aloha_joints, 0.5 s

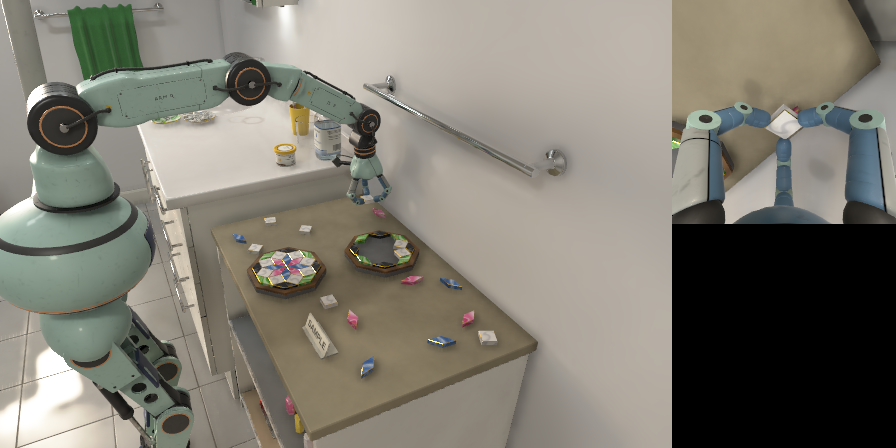R joints -3 76 41 0 53 -8, 709 41 48, 11 2 -99, 98 18 11, 33, tips 0 -25 132, 22 12 132, -21 12 132. Torso joints 319. Base. Camera 70 -1093 732, 37 78 -51, 90 -43 -1
[-0.053, 1.322, 0.721, 0.008, 0.917, -0.138, 0.23, 0.000, -0.025, 0.132, 0.022, 0.012, 0.132, -0.021, 0.012, 0.132, 0.319, 0.000, 0.000, 0.000]

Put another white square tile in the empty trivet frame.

[0.149, 1.314, 0.739, 0.021, 0.992, -0.365, 0.13, 0.000, -0.020, 0.130, 0.015, 0.009, 0.129, -0.015, 0.009, 0.129, 0.319, 0.000, 0.000, 0.000]
